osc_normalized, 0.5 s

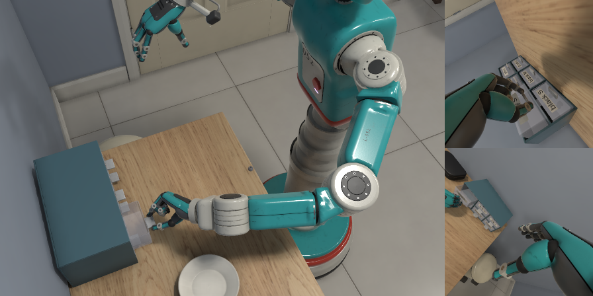R 416 15 297, 0 0 -100, 100 0 0, 63, tips 10 -8 81, 14 69 82, 3 70 83, -8 70 80, -19 69 68. L 519 187 66, 87 0 -50, 0 100 0, 8, tips 10 -19 82, 11 -45 82, 4 -30 42, -6 -27 38, -14 -28 34. Camera 555 582 842, -23 -52 -82, -92 40 0

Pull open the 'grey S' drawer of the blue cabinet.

[0.000, 0.000, 0.000, 0.000, 0.000, 0.000, -1.00, 0.000, 0.000, 0.000, 0.000, 0.000, 0.000, 0.000, 0.000, 0.000, 0.000, 0.000, 0.000, 0.000, 0.000, 0.000, -0.099, 0.001, 0.002, 0.000, 0.000, 0.000, 1.00, 0.000, 0.000, 0.000, 0.000, 0.000, 0.000, 0.000, 0.000, 0.000, 0.000, 0.000, 0.000, 0.000, 0.000, 0.000]
